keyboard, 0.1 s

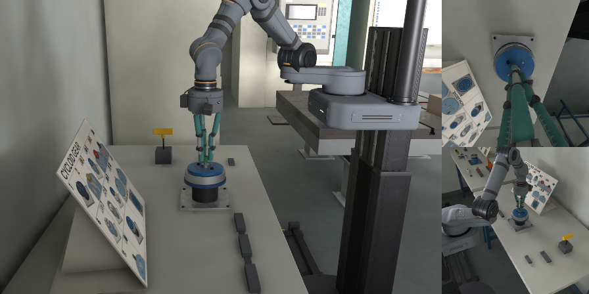R -40 389 1153, 0 100 0, 66 0 75, 17. Base. Camera 532, 0 30 95, 100 -2 0

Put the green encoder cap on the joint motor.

> x7
